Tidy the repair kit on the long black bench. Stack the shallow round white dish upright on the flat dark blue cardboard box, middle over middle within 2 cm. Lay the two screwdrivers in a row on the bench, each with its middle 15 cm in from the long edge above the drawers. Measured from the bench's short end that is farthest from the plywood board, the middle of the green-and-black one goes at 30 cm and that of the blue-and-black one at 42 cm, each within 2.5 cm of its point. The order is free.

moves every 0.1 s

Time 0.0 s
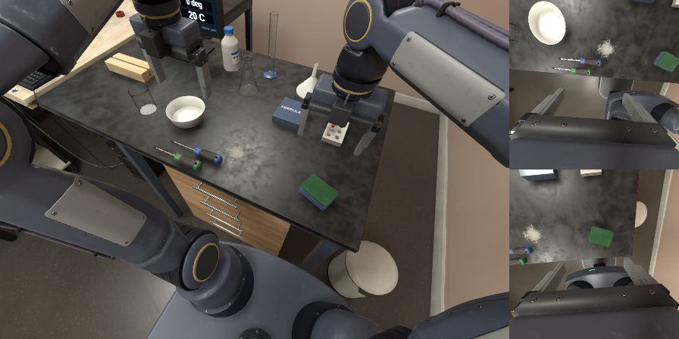C556 R538585321500600500590500456110e570530249 L461570346500600500590500456110e436531274

R500499498 L500499498500500500460
L500506499500495500460
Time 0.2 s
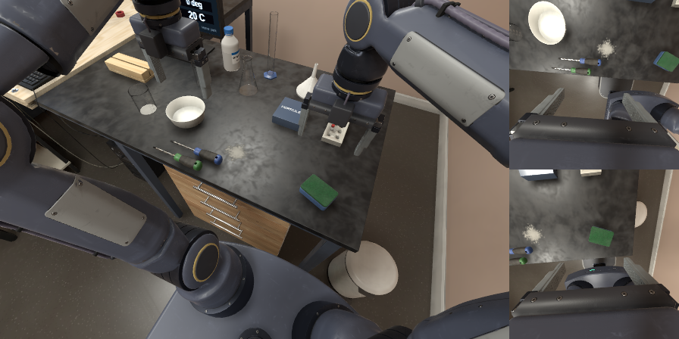C556 R538585321500600500590500456110e570530249 L461570346500600500590500456110e436531274

L501516501500488500460
L501523502500483500460
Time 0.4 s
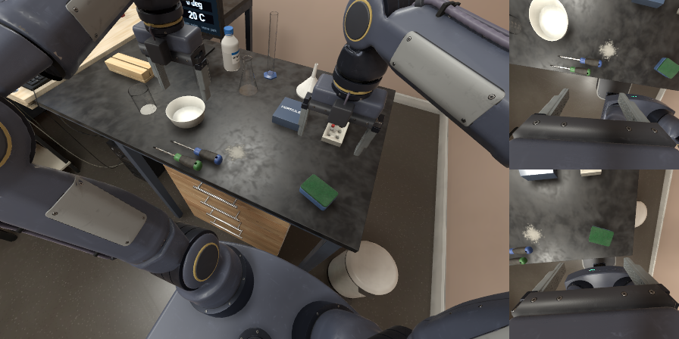C556 R538585321500600500590500456110e570530249 L461575346500600500594500465086e436530274

L502526502500481500460
L502527502500479500468
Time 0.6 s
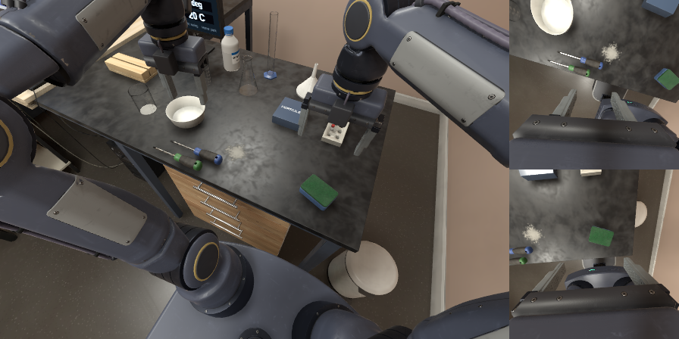C556 R538585321500600500590500456110e570530249 L461581347500600500598500479057e436530274

L502527502501479500500
L501526502501480500500
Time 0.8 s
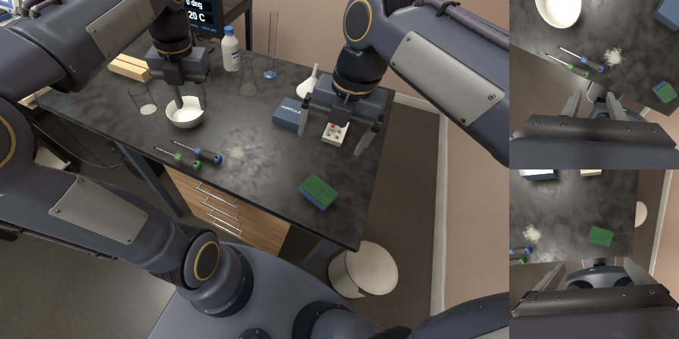C556 R538585321500600500590500456110e570530249 L462586348500600500600500494047e436530274

L501526502500480500500
L502526502500480500500
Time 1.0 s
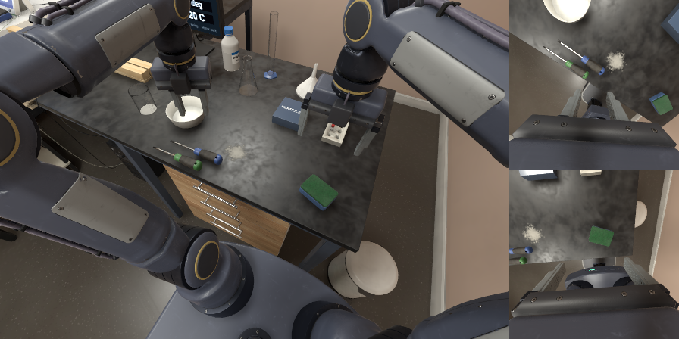C556 R538585321500600500590500456110e570530249 L462592349500600500600500508047e436530274

L502527502500480500500
L501527502501480500500
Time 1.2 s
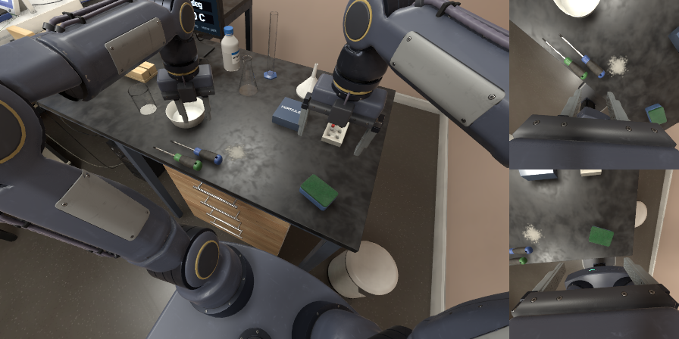C556 R538585321500600500590500456110e570530249 L462598349500600500597500523047e437530275

L501527503501480500500
L502526503500480500500
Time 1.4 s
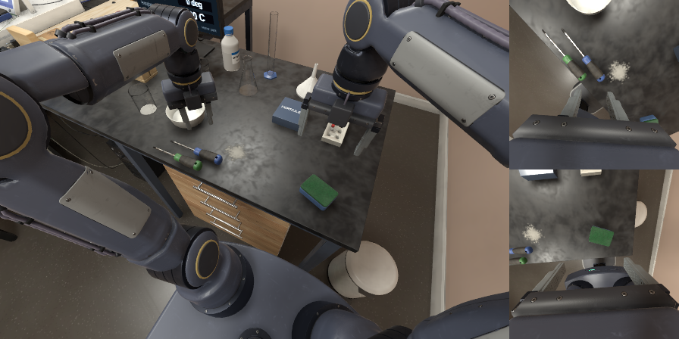C556 R538585321500600500590500456110e570530249 L462604350500600500593500537047e437530277

L502527502500480500500
L501527502500480500500
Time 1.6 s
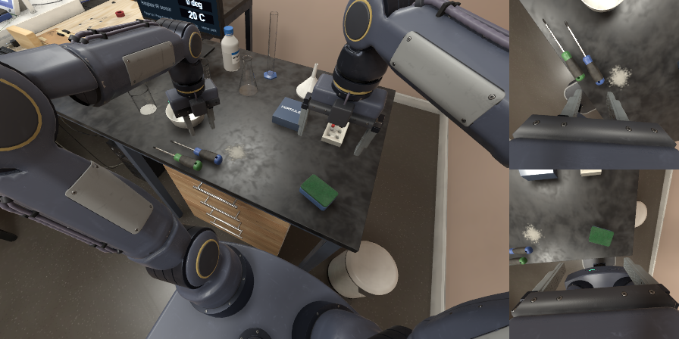C556 R538585321500600500590500456110e570530249 L463609351500600500587500550047e438530279

L501527502501480500500
L501526502501480500500
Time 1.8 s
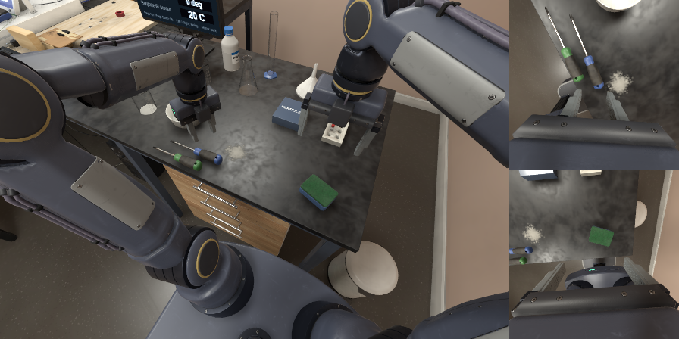C556 R538585321500600500590500456110e570530249 L463615351500600500579500562047e438530281

L502526502500480500500
L502527502500480500500
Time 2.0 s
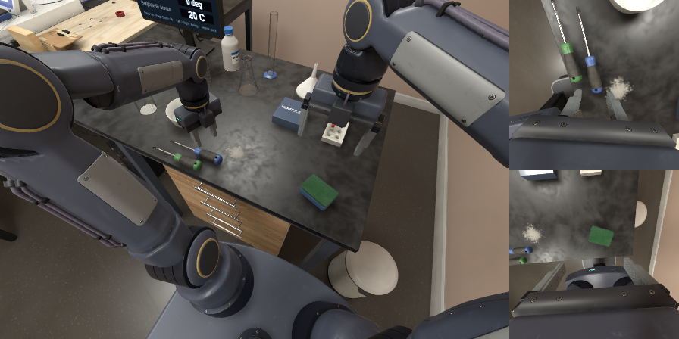C556 R538585321500600500590500456110e570530249 L463621352500600499569501573047e439531284

L501527502500480500500
L500526500501480500500
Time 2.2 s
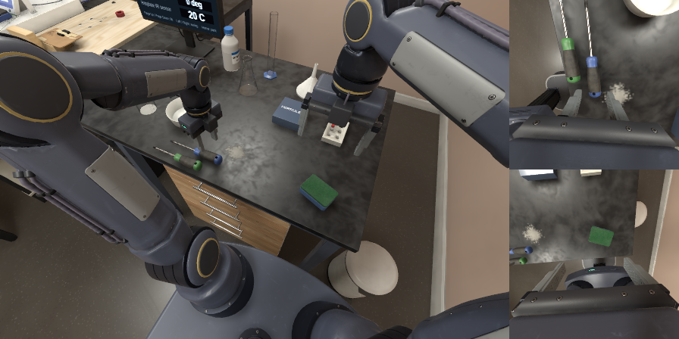C556 R538585321500600500590500456110e570530249 L463627353500600499557501582047e440531287

L500524499501481500500
L501517499500487500500
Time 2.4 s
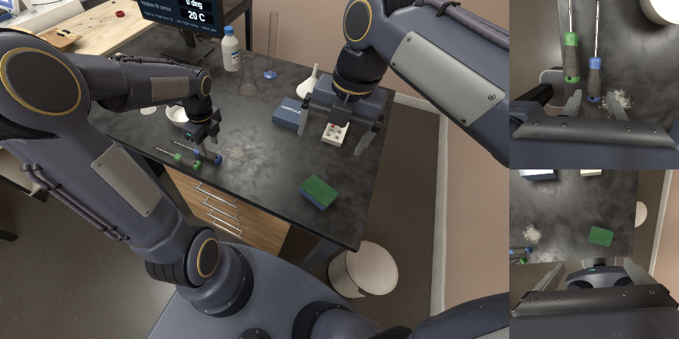C556 R538585321500600500590500456110e570530249 L463632353500600500546500589047e441531290

hold
hold
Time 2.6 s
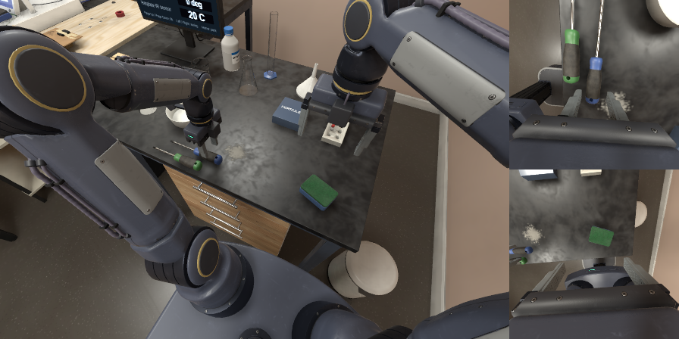C556 R538585321500600500590500456110e570530249 L463633353500600499544501590047e441532291

L500499498501500500500
hold
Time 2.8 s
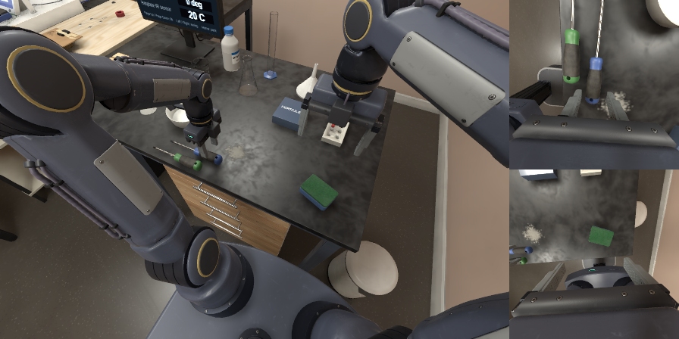C556 R538585321500600500590500456110e570530249 L463633353500600500544500590047e441532291

hold
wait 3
L500498498
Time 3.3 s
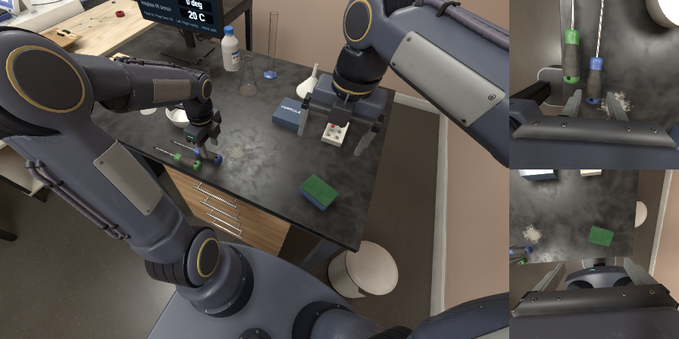C556 R538585321500600500590500456110e570530249 L463633353500600500544500590047e441532291

hold
hold
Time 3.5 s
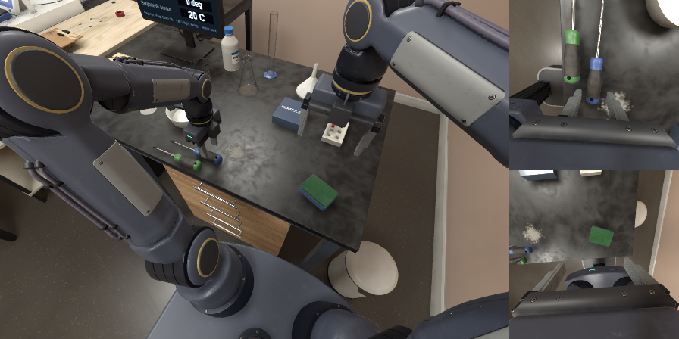C556 R538585321500600500590500456110e570530249 L463633353500600500544500590047e441532290

L501501499
L501513499
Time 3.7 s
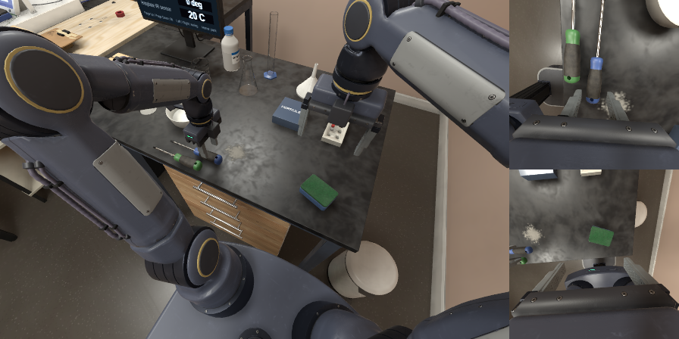C556 R538585321500600500590500456110e570530249 L463633353500600500544500590047e441532291

L500525499
L500528499
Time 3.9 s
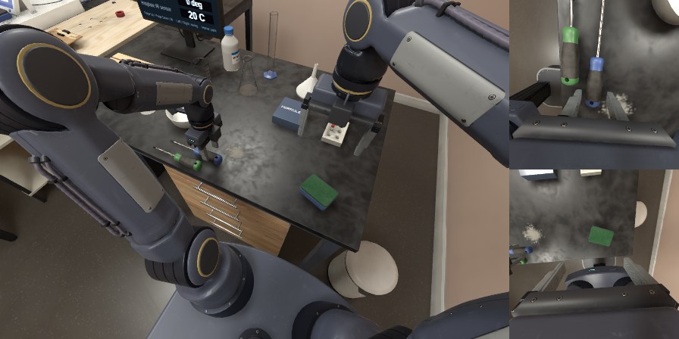C556 R538585321500600500590500456110e570530249 L463638353500600500544500590047e442532294

L500523499
L500513499
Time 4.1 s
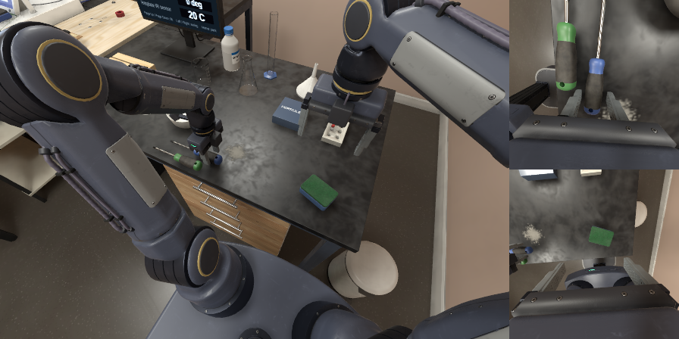C556 R538585321500600500590500456110e570530249 L463643353500600500544500590047e442533297

hold
hold
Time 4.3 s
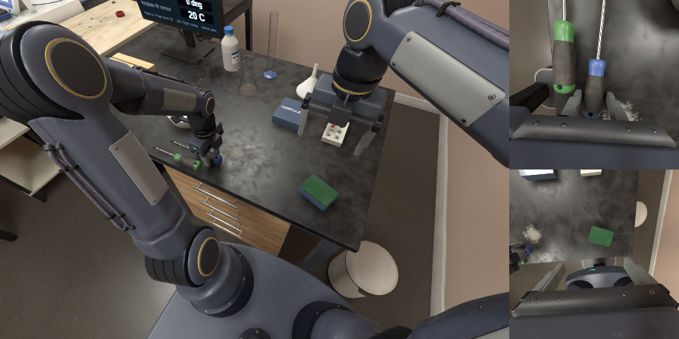C556 R538585321500600500590500456110e570530249 L463644353500600500544500590047e443533298

hold
L500499498500500500460
L501499498500500500460
L501499499500500500460
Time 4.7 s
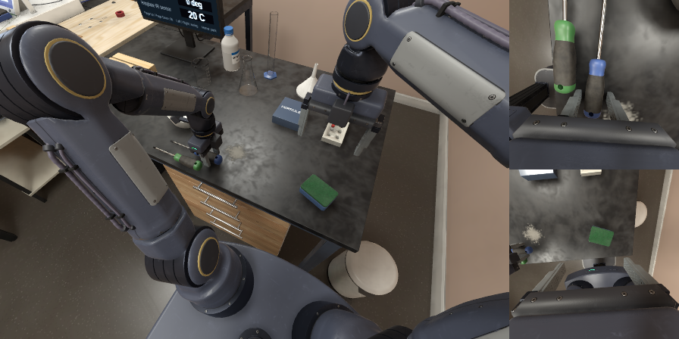C556 R538585321500600500590500456110e570530249 L463644353500600500544500590047e442533298

hold
L500499499
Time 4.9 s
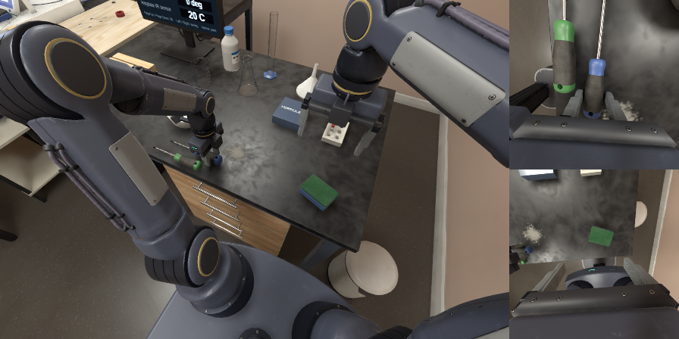C556 R538585321500600500590500456110e570530249 L463644353500600500544500590036e443533298

L500499499500500500465
hold
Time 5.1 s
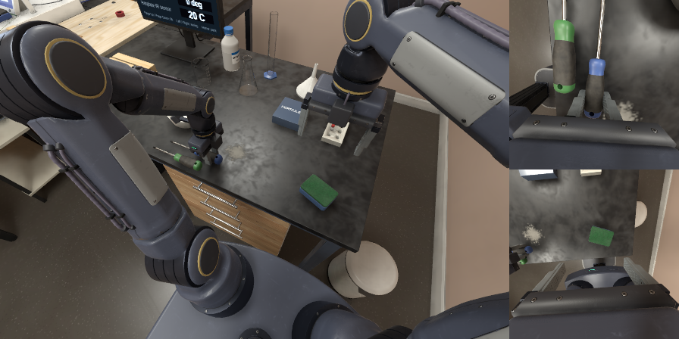C556 R538585321500600500590500456110e570530249 L463644353500600500544500590033e443533298

hold
L500492499
L500478499
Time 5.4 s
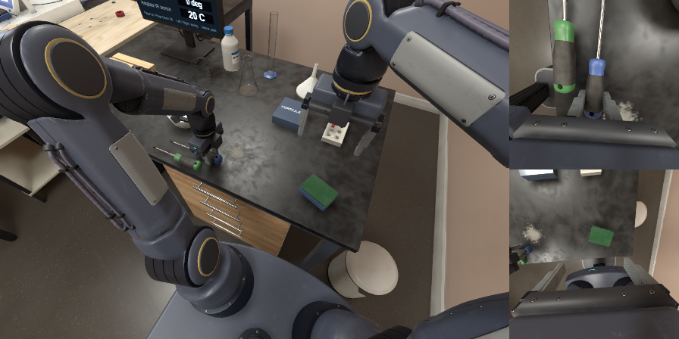C556 R538585321500600500590500456110e570530249 L463644353500600500544500590032e442533297

L500468499
L501466498
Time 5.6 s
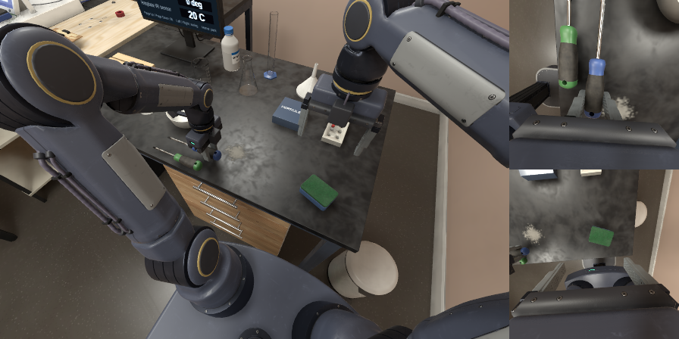C556 R538585321500600500590500456110e570530249 L463637353500600500544500590032e441532293

L501473498
R501500499 L500486499
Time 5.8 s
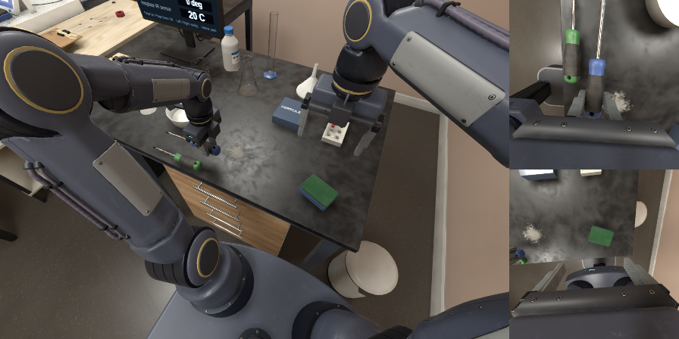C556 R538585321500600500590500456110e570530249 L463631353500600500544500590032e441531290

hold
hold
